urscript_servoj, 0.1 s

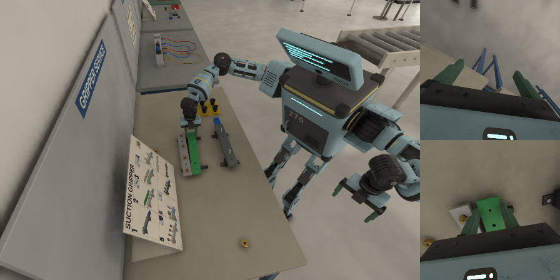R joints -51 130 49 81 -73 66 -41, 550 -404 29, 0 1 -100, -90 43 0, 46. L joints 126 83 -86 126 102 -103 44, 354 391 191, 0 0 -100, 0 100 0, 110. Torso joints 448. Base. Camera 980 397 877, -41 -58 -70, -82 57 1
servoj([-0.8898, 2.2734, 0.8634, 1.4099, -1.2744, 1.1456, -0.7196]) # right
rq_move(149) # right
servoj([2.1921, 1.4417, -1.5080, 2.1919, 1.7773, -1.7979, 0.7761]) # left
rq_move(0) # left
set_torso([0.448])
set_base([0.000, 0.000, 0.0000])

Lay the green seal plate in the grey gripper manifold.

servoj([-0.8838, 2.2646, 0.8608, 1.4292, -1.2787, 1.1427, -0.7230]) # right
rq_move(172) # right
